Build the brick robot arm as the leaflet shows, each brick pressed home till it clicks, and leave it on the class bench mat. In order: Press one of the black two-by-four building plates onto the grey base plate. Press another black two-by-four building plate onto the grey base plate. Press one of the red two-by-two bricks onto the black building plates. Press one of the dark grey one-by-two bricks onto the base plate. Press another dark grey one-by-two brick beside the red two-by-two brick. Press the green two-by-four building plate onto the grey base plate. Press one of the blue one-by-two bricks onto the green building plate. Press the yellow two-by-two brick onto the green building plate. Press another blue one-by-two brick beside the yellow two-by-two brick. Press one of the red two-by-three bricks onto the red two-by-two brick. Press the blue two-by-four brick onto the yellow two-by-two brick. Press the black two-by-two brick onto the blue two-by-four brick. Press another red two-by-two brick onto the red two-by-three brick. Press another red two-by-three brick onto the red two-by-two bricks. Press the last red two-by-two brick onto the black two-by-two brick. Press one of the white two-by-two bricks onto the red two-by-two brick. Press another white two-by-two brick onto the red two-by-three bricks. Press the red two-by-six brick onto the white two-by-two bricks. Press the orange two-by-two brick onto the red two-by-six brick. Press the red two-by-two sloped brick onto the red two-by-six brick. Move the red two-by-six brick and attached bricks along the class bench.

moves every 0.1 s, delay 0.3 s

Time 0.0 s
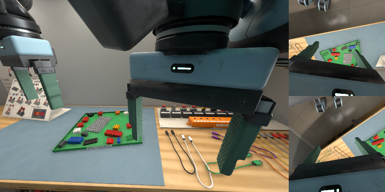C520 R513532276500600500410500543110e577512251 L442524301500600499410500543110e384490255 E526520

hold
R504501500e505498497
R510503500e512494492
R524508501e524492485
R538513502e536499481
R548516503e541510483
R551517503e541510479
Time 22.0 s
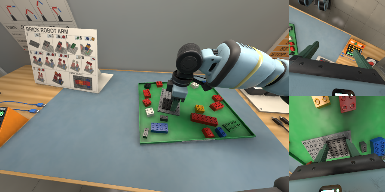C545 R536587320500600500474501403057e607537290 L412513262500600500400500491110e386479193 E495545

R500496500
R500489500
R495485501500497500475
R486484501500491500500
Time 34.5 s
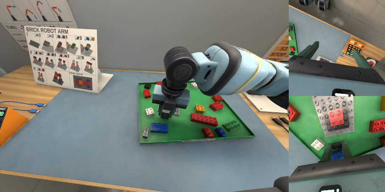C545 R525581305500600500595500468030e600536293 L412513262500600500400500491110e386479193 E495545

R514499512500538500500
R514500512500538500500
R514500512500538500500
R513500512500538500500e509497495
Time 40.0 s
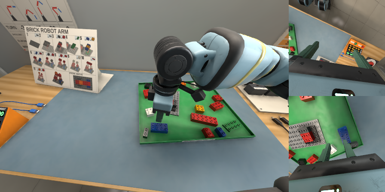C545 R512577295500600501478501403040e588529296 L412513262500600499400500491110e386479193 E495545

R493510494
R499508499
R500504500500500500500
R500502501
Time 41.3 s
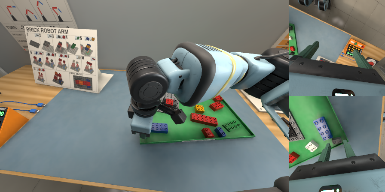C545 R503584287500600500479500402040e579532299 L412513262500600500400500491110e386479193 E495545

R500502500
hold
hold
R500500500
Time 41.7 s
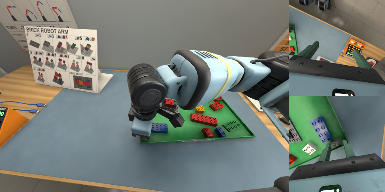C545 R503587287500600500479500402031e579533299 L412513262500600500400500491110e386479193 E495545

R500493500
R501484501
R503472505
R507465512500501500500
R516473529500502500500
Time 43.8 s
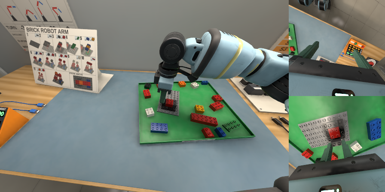C545 R523580323500600500474500403030e594533295 L412513262500600500400500491110e386479193 E495545

R502502499
R504503498500501500500
R504503499
R503503499
R502504499
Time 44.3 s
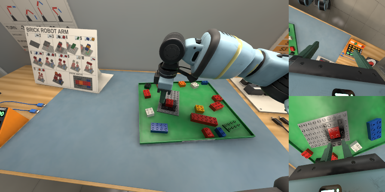C545 R524581323500600500474500404030e595534295 L412513262500600500400500491110e386479193 E495545

R501504500
R500503501
R500502501
R500505500
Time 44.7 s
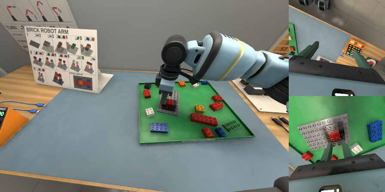C545 R525583323500600500473500404030e596535294 L412513262500600500400500491110e386479193 E495545

R500509500
R500509500
hold
R500504500
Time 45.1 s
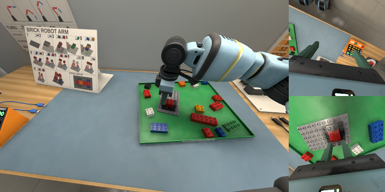C545 R525584323500600500473500404031e596535295 L412513262500600500400500491110e386479193 E495545

R500501500
R500500500
hold
hold
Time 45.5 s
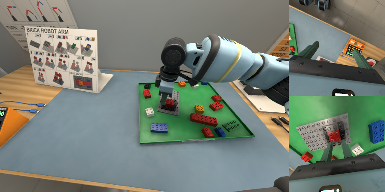C545 R525584323500600500473500404030e596535295 L412513262500600499400500491110e386479193 E495545

R500500500500500500510
R500500500500500500507
hold
hold
R500496500
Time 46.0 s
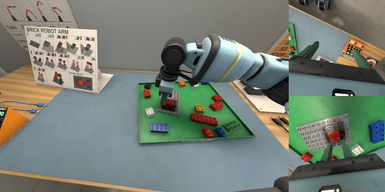C545 R525584323500600500473500404039e596535294 L412513262500600500400500491110e386479193 E495545

R500489500
R505482498500498500491
R513480494500496500500e512487494
R526484488500493500500
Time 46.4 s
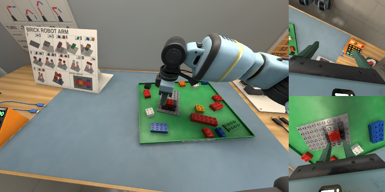C545 R525582323500600500473500404037e596534294 L412513262500600500400500491110e386479193 E495545

R538492484500490500500
R545498481500488500500
R548501480500487500500
R548501480500487500500
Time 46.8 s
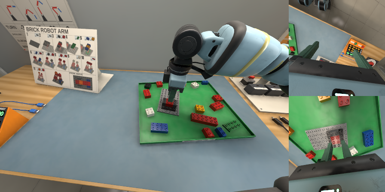C545 R535575318500600500483500401028e606531289 L412513262500600500400500491110e386479193 E495545

R548501479499487499500e539503467
R548500480499488499500e538502463
R548500480500487500500e535504460
R548500480500487500500e533505457
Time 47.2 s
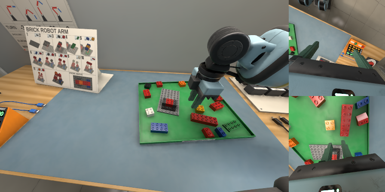C545 R556575309500600501503501400028e625533276 L412513262500600500400500491110e386479193 E495545

R548501479499487499500e529505456
R545500481499488499500
R541500483500489500500
R530505487500492500500
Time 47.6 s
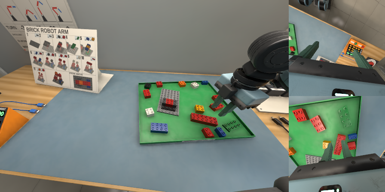C545 R577575300500600500522500402028e639536257 L412513262500600500400500491110e386479193 E495545

R516514493500496500500
R506520498
R502520500
R500514500
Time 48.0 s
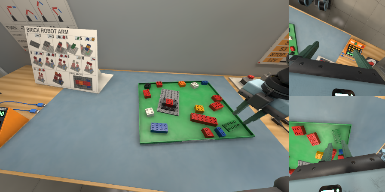C545 R590578295499600500534501406028e646538243 L412513262500600500400500491110e386479193 E495545

R500508500
hold
R500501500
hold
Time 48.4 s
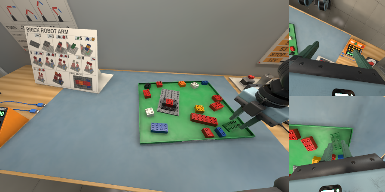C545 R591584295500600500534500406028e646539242 L412513262500600500400500491110e386479193 E495545

R500501500
hold
hold
hold
R498503501500499500500
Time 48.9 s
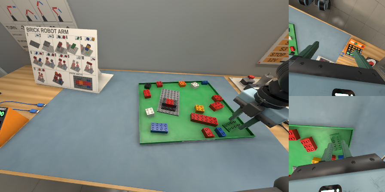C545 R591585295500600500534500406028e646539242 L412513262500600500400500491110e386479193 E495545

R496507501
R497508500
R499506500
R501504500
R501503500500500500472
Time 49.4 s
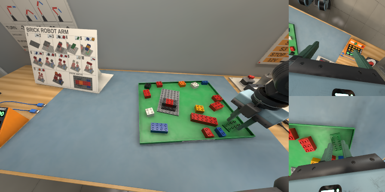C545 R590587295500600500534500406028e646540243 L412513262500600499400500491110e386479193 E495545

R500501500
hold
hold
R500499500
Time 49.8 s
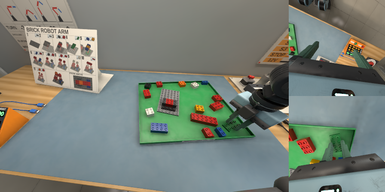C545 R590588295500600500534500406025e646540242 L412513262500600500400500491110e386479193 E495545

R500493500
R499485501
R495481504500501500500
R489482509500504500500
R476488521500509500500e485493535
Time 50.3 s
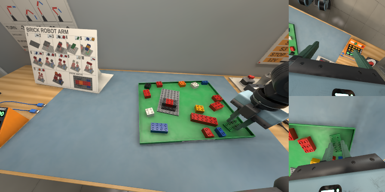C545 R590585295500600500534501406025e646540243 L412513262500600500400500491110e386479193 E495545

R463496532499513500500
R454499540500515499500
R451500542500517500500
R450500543501517500500
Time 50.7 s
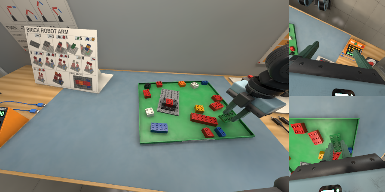C545 R580580304500600500523500403025e640537257 L412513262500600500400500491110e386479193 E495545

R449500543501517500500e455494545
R449500543501518500500
R451499542501517501500
R458501536501514501500
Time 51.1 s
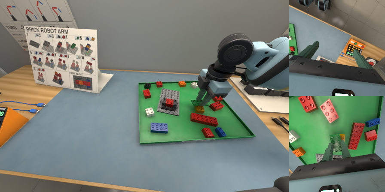C545 R558580322501600499497499400025e621535280 L412513262500600499400500491110e386479193 E495545

R468503528501511500500
R480507516501507500500
R490509507
R497507502
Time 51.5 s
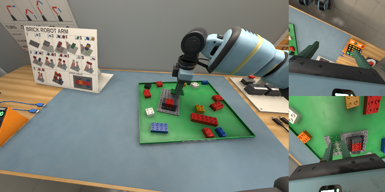C545 R540580337500600500476500403025e601535292 L412513262500600499400500491110e386479193 E495545

R499505500
R500504500
hold
R500501500
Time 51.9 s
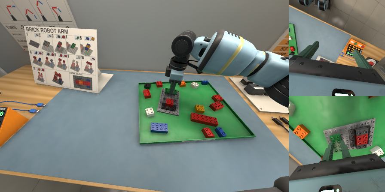C545 R537583339500600500474500404025e598536294 L412513262500600500400500491110e386479193 E495545

R500501500
hold
hold
hold
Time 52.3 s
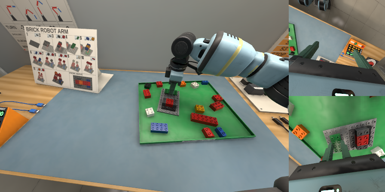C545 R537584339500600500474500404025e598536294 L412513262500600500400500491110e386479193 E495545

R501502501
R502503502
R501504502
R499504502
R498503501
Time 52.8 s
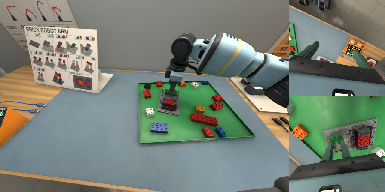C545 R537585340500600500474500404025e599537294 L412513262500600500400500491110e386479193 E495545

hold
R500501500
R500502501
R500508501e500500500
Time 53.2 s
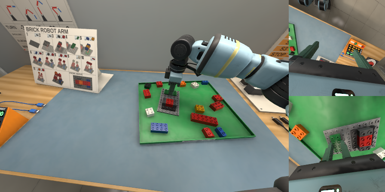C545 R537586340500600500474500404025e598537294 L412513262500600500400500491110e386479193 E495545

R500515500
R501517500
R501516500
R501508500
R501501500
R500499500
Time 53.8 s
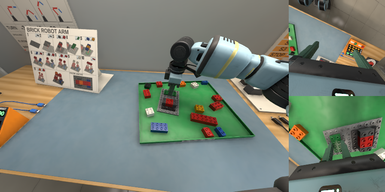C545 R537587341500600501474501404025e598538294 L412513262500600500400500491110e386479193 E495545

hold
R500499499
hold
hold
